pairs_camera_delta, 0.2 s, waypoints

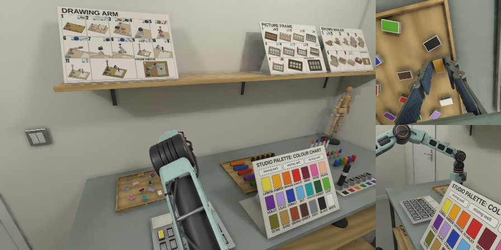R -51 322 870, 1 92 39, 39 36 -85, 29. Base. Camera 666, 0 -92 -39

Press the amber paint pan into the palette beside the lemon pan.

position x=+0 y=+0 z=-1
